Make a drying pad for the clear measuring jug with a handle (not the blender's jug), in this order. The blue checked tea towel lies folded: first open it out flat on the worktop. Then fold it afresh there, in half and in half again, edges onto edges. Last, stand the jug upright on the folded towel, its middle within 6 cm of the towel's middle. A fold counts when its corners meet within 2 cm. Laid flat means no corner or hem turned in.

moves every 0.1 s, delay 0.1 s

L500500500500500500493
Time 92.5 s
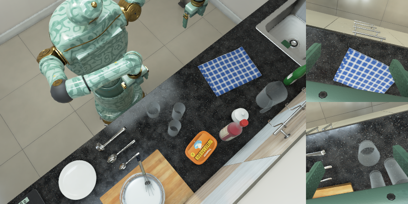C570 R481753362500600499577501564110e415701333 L553742451501600500576499565110e515696512

R508504497498500498500 L505511495500501500500
R522512493494500495496 L515529488500503500493
R532517490492500493500 L522542483500505500500
R535518490491500492500 L525546482499505500493
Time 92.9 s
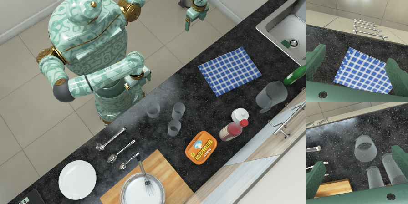C570 R486756360504600494577501564106e417702334 L557750448501600501578499563096e518699510

R534518490490500492500 L524546482499504500500
R534518490490500491495 L523545482499504500493
R534518489491500491500 L523545481499505499500
R535518489491500491500 L524545481499505499492
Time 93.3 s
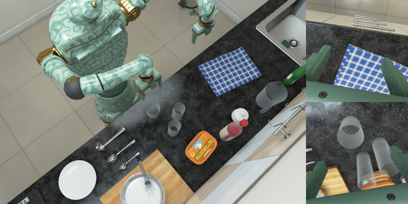C570 R501764356515597481577501564101e425706338 L568769440500600501582500558082e530707503

R534518489491500492500 L524545481499505499500
R534518489490499492496 L524545481499504499493
R534518489490499491500 L524545481499504499500
R534518489491500491500 L524545481499505499493
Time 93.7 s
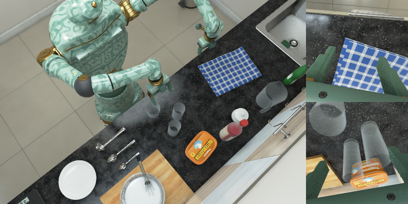C570 R515772351526591469576501565097e433711343 L578789433500600501585500552067e538713491

R534518489491500491500 L524545481499505499500
R534518490490500492500 L524545482499505499500
R526513493493500493500 L518534486
R512505497496500496497 L509516493499502499500
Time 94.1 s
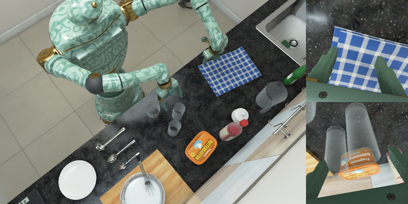C570 R529779347535583458576501565097e441719349 L588808425499600501589500546060e544721476

hold
hold
hold
hold
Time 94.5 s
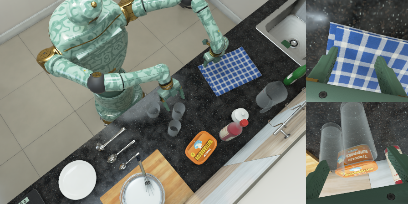C570 R531780347537582456576500565094e442721351 L589810424500600500589500545060e545723472

R500500500
hold
L499498500
hold
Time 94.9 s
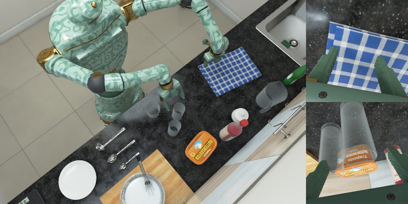C570 R531780346537582456576500565094e442721351 L589810424500600500589500545060e545723473

hold
R501502499
R507515492 L500506500
R513529485 L501513499
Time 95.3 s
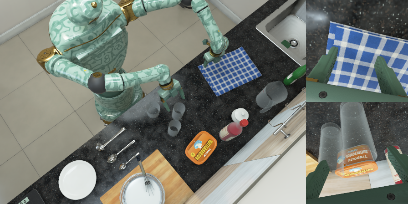C570 R532781346537582456576500565094e442721351 L589810424500600500589500545060e545723473

R516536481 L502517499
R515534482500500500481 L502516499
R509520489 L501512500
R503506497500500499464 L500508500
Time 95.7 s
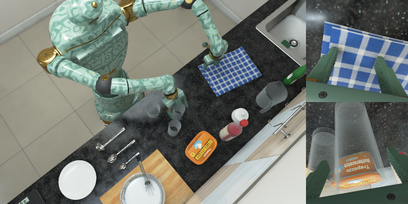C570 R538795339536582456576501565077e447734354 L590817424500600500589500545060e546726470

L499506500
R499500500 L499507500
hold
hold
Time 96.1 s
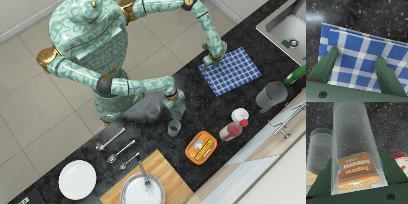C570 R538795338537582456576500565063e447736355 L590819423500600500589500545060e546728469

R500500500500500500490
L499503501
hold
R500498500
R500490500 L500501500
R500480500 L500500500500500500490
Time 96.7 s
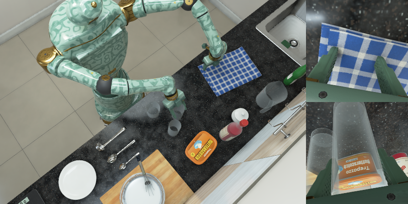C570 R538795338537582456576500565063e447736355 L590819423500600500589500545060e546728469

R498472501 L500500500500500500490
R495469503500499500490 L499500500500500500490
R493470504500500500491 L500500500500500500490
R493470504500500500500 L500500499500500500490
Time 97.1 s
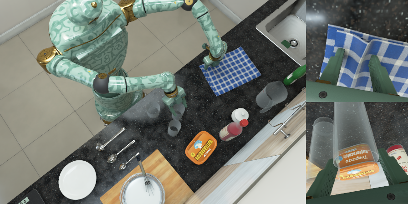C570 R537784339538582456576500565066e446729354 L590819423500600500589500545040e546728469

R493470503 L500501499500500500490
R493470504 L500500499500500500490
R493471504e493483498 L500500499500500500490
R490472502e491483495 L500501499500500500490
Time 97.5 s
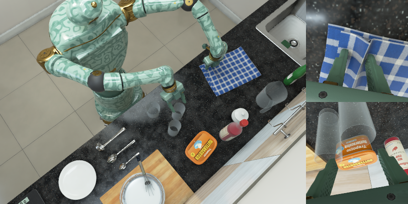C570 R534771341538582456576500565059e443720352 L590819423500600500589500545021e546728468

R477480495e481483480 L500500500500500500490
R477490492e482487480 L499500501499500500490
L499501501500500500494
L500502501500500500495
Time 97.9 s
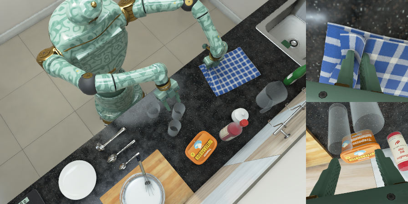C570 R527764339538582456576499565056e436713346 L590818422500600500589500545009e546728468

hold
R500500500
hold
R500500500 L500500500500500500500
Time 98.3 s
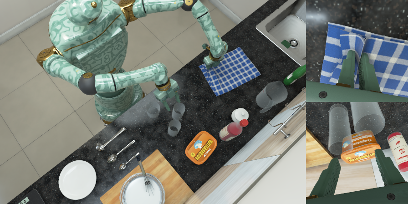C570 R527764339538582456576500565056e436713346 L590818422500600499589501545009e546728468

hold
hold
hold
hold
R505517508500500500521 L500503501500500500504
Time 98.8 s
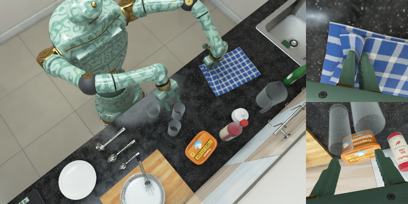C570 R527765339537582456576500565056e436713346 L590818422499600499589501545008e546728469

R510535515500500500539 L500504501
R513544517 L501504501500500500497
R513541512 L500502501
R513538501
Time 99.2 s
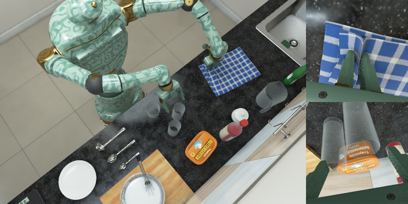C570 R531778344537582456576500565095e441720349 L590819422499600499589501545010e546729468

R513535490 L500503501
R513533484
R513531484
R508520490
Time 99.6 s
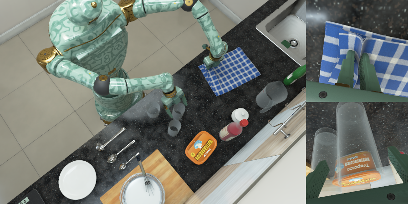C570 R536793340537582456576500565095e446732353 L590819422499600499589501545010e546729468

hold
R500499499
R500499500500500500468 L500503501501500500497
hold
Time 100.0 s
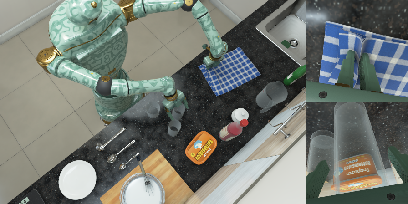C570 R538796338537582456576500565093e447736355 L590819422499600499589501545010e546729468

hold
hold
R500500499500500500490 L499503501500500500497
R500500499500500500490
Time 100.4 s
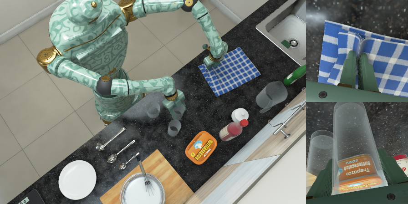C570 R538796339537582456576500565063e447736355 L590819422499600500589501545004e546729468

R500500500500500500490
hold
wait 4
R494494499 L499495501
R487490498 L500487502
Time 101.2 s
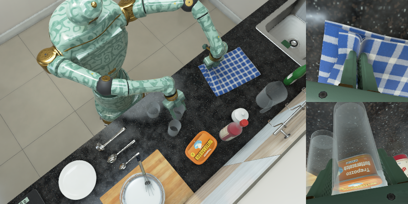C570 R538796339537582456576500565063e447737355 L590819422499600500589501545004e546729468

R478490495 L500484502
R472493493 L500485501
R470496487 L501489501
R470498482 L501491501
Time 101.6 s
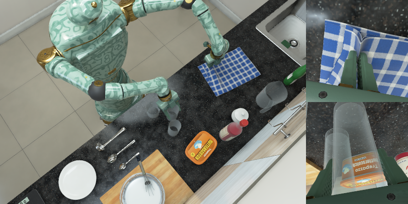C570 R528794336538582456576500565063e441730346 L590813423499600499589501545004e545726470

R470499478e475494472 L501492501
R471499477 L501492501
R471499477 L501492501
R471498476499500500500 L501493502
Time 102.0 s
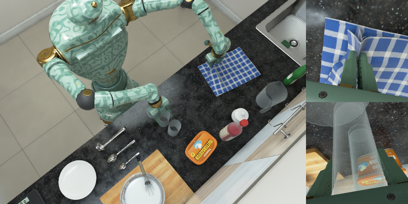C570 R516794327537582457576500565063e431727334 L591810423499600499589501545004e545725470

R471498474 L502492502
R471499471 L502492502
R470499470 L502492501
R471500472 L501493501
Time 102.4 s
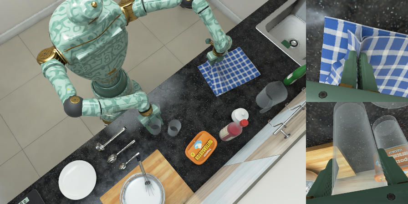C570 R504794315537582456576500565063e419724325 L592807424499600500589501545004e545724471

R481504482 L501493501
R491508492 L501495502
R498506499 L501497502
hold
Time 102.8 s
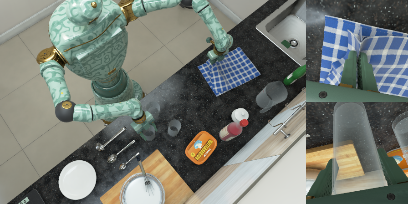C570 R498796309537582456576500565063e411725320 L593805424499600500589501545004e545723471

hold
hold
hold
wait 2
L499500500
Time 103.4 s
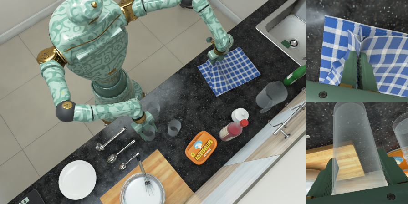C570 R498796309537582456576500565063e411725320 L593805424499600500589501545004e545723471

hold
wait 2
L507478506504500493500
L515456511509499488500
L519444513512498485500
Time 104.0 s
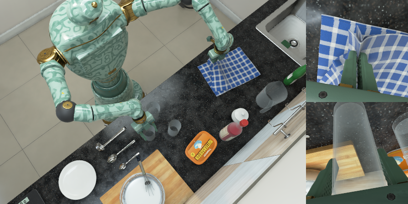C570 R498797309537582456576500565063e411725320 L595799425505600503589494545004e544721472

L519444514512498485500
L520444514512499484500
R499498501500500500505 L520444514512499484500
R499498501 L520443514513498484500
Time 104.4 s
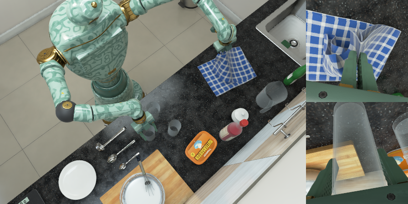C570 R498797309537582456576500565063e411725320 L603776431526595519584468544004e540709471

R499499500500500500511 L520442514512498484500e490481492
L520442513512499484500e493488496
R500500501500500500515 L521443514512499483500e495491498
L522443514511499482500e496493499
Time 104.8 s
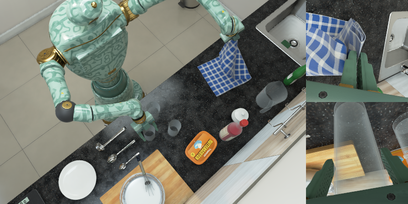C570 R498796309537582456576500565087e411725320 L611753437545582535573444538004e536701469

R499499501500500500506 L522444513509500482500e496494501
R497497502 L522446514508501481500e496494503
R496492504 L522448514507502481500
R495489506 L522450514506502480500
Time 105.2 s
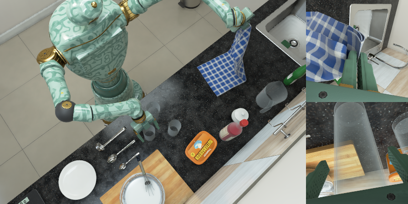C570 R497796309537582456576500565095e411725320 L620730442563563545556423529004e534698469

R494486508 L522451514505503480500
R493486507 L522453513504503480500
R493486508 L522455513503504480500
R494486508 L522457513503504480500
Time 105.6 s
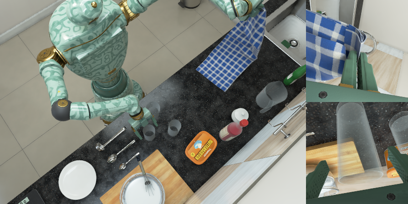C570 R495790312537582456576500565095e409721320 L629710448579540546534409522004e532696471

R494486507 L523457513502505480500
R493486507 L523457513502505480500
R493487507 L522457513503505480500
R493487507501501500500 L522457513503504480500
